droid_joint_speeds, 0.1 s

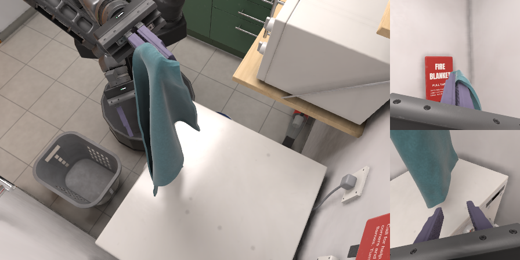R joints 7 23 31 127 56 -35 111, 601 -45 1006, 80 14 -58, 18 -98 0, 50. L joints -63 47 -52 60 89 -41 86, 744 40 1465, 91 33 24, 39 -89 -25, 3. Torso joints 548. Camera 1028 3 1810, -42 13 -90, 27 96 1

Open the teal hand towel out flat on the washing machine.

[0.00, 0.00, 0.00, 0.00, 0.00, 0.00, 0.00, 0.54, 0.00, 0.00, 0.00, 0.00, 0.00, 0.00, 0.00, 1.00, 0.000]
